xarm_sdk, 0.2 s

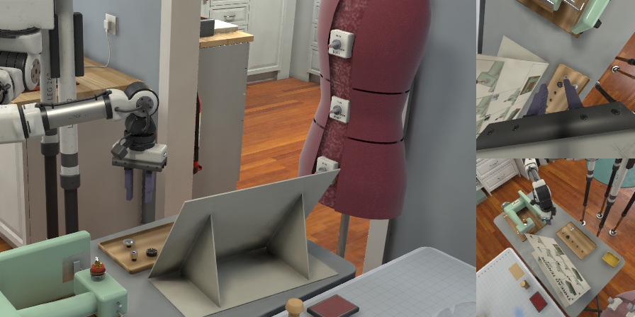R 626 202 211, 0 0 -100, -57 -82 0, 32. Base. Camera 2052 -250 901, -84 41 -37, 41 91 7
arm.set_servo_cartesian([626.1, 202.2, 210.5, 180.0, 0.1, -35.0])
arm.set_gripper_position(249)
base.move(0.0, 0.0, 0.0)

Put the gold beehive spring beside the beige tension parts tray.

arm.set_servo_cartesian([661.8, 171.8, 212.5, 180.0, 0.0, -35.0])
